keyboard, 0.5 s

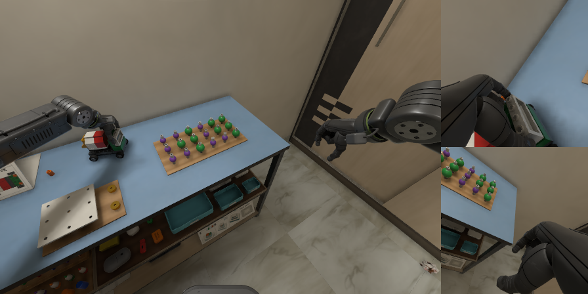R 270 319 300, 1 100 -1, -17 1 98, 26, tips 13 13 105, 13 66 105, 5 37 62, -8 33 56, -18 33 50. L -407 439 491, 1 100 0, 16 0 -99, 42, tips 12 -1 104, 12 -75 105, 5 -37 53, -8 -36 47, -18 -35 43. Base. Head 0 46. Camera 523, 0 72 70, 100 0 0

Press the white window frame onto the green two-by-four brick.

R> x1 L> r22 s1 z12 thumb 0 8 0 index 0 -9 0 middle 0 1 6 ring 0 2 4 little 0 2 4
